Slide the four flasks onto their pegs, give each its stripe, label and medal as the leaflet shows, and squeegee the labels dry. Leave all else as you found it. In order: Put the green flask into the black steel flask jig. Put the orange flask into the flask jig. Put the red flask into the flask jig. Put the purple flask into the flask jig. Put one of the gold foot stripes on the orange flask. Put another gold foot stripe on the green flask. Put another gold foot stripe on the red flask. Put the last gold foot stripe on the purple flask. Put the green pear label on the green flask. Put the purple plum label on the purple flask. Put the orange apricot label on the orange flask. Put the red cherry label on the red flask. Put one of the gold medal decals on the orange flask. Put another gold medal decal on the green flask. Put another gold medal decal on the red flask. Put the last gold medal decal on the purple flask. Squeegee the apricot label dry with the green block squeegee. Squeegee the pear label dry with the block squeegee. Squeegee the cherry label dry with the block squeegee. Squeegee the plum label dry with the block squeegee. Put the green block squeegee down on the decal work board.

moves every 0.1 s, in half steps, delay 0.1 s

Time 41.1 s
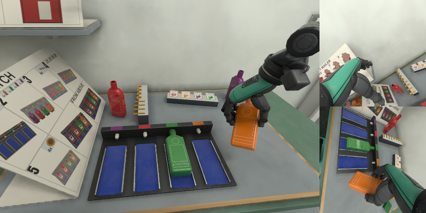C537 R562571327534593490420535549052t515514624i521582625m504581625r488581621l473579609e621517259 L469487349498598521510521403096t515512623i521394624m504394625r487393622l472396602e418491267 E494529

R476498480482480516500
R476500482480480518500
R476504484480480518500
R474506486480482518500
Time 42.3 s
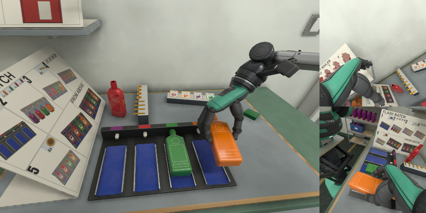C537 R544578319508590458400507496052t514514624i521581625m504581625r488581622l472580609e611518275 L469487349498598521510522403096t515512623i521394624m504394625r487393622l472396602e418491267 E494529

R478536500486484514500
R486544498490490510500
R494548498
R498544498
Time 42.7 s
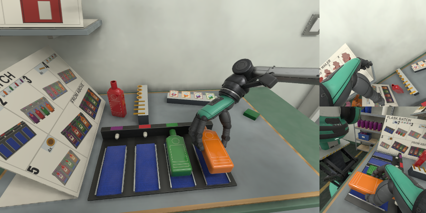C537 R540586319506587450401498486052t514514624i521581625m504581625r488581622l472580609e606523283 L469487349498598521510521403096t515512623i521394624m504394625r487393622l472396602e419491267 E494529

R500534498
R500522500
hold
hold
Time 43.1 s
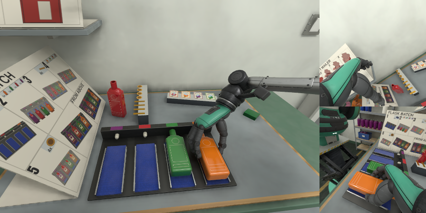C537 R540593319506587450401498486052t514514624i521581625m504581625r488581622l472580609e605526285 L469487349498598521510521403096t515512623i521394624m504394625r487393622l472396602e418491267 E494529

hold
hold
hold
R500498498
hold
Rt501531493i499484498l501498500
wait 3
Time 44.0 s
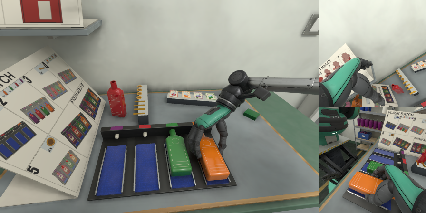C537 R540593319506587451401498486052t514514624i520581625m504581625r488581622l473580609e605526284 L469487349498598521510521403096t515512623i521394624m504394625r487393622l472396602e419491267 E494529

R500502500498500498500
R502504502
R502506502
R502506500498500498500
R502506500
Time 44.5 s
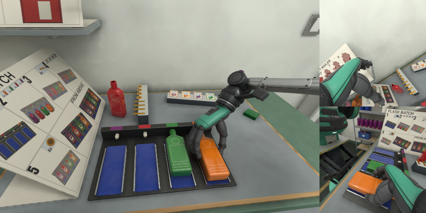C537 R540594319506586450401499486052t514514624i520581625m504581625r488581622l473580609e604526285 L469487349498598521510521403096t515512623i521394624m504394625r487393622l472396602e419491267 E494529

R502506500
R500498500500500500500
R500498498
hold
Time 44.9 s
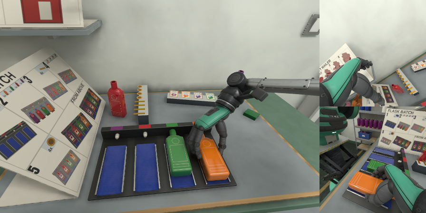C537 R540594319506586449401499486052t514514624i520581625m504581625r488581622l473580609e604526286 L469487349498598521510522403096t515512623i521394624m504394625r487393622l472396602e419491267 E494529

Rt502531493m500491499l499498500
hold
hold
R502498500
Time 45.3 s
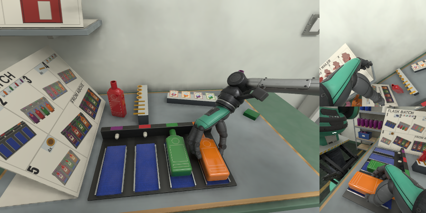C537 R540594319507586449401499486052t515514624i520581625m504581626r488581622l472579609e604526285 L469487349498598521510521403096t515512623i521394624m504394625r487393622l472396602e419491267 E494529

R502496500500498498500
R502496500
hold
hold
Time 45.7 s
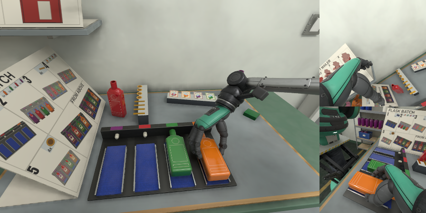C537 R540594319508586449401500485052t515514624i520581625m504581626r488581622l472579609e604526285 L469487349498598521510521403096t515512623i521394624m504394625r487393622l472396602e418491267 E494529

hold
R500502500500500502500
R500506500m500491498r500495499l501498500
R500508500500498502500
R500506500500498502500
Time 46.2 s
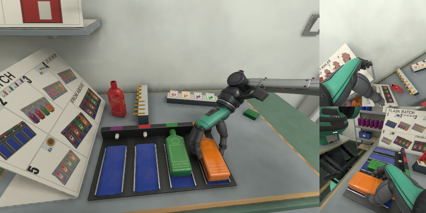C537 R540595319507586449401499485052t515514624i520581625m504581626r488580622l472579609e604526285 L469487349498598521510521403096t515512623i521394624m504394625r487393622l472396602e419491267 E494529

R500506500
Rt500532492r500497500
R500498500
hold
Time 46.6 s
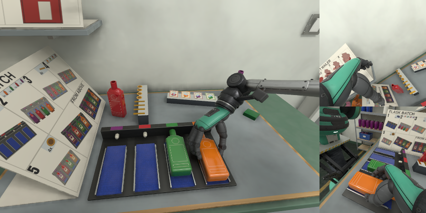C537 R540595319506586450401498484052t516514624i520581625m504581625r488580621l473579609e604527286 L469487349498598521510522403096t515512623i521394624m504394625r487393622l472396602e418491267 E494529

R500500500
hold
hold
Rt499531492m501491498
hold
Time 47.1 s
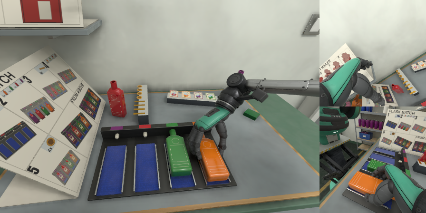C537 R540595319507586449401498484052t515514624i520581625m503581625r488580621l473579609e604527286 L469487349498598521510521403096t515512623i521394624m504394625r487393622l472396602e419491267 E494529

R502500500
hold
R500502498
R500502498
hold
